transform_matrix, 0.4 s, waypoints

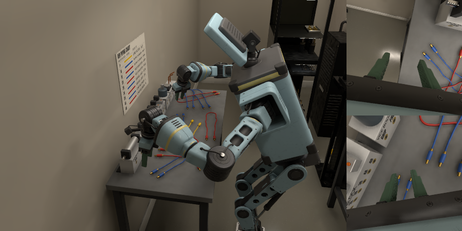R 530 -311 117, 22 -25 -94, -73 -68 1, 28. L 503 439 188, 16 0 -99, -1 -100 0, 60. Base. Camera 148 1340 916, 22 -85 -48, -97 -23 -4
right matrix: 0.646 -0.730 0.222 0.530 -0.687 -0.683 -0.248 -0.311 0.333 0.008 -0.943 0.117; gripper: 0.028
left matrix: 0.987 -0.005 0.161 0.503 -0.006 -1.000 0.001 0.439 0.161 -0.002 -0.987 0.188; gripper: 0.060
base: 0.000 0.000 0.000

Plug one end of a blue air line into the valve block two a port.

right matrix: 0.235 -0.966 0.106 0.539 -0.875 -0.258 -0.410 -0.256 0.423 0.003 -0.906 0.058
left matrix: 0.987 -0.005 0.162 0.503 -0.006 -1.000 0.001 0.439 0.162 -0.001 -0.987 0.189
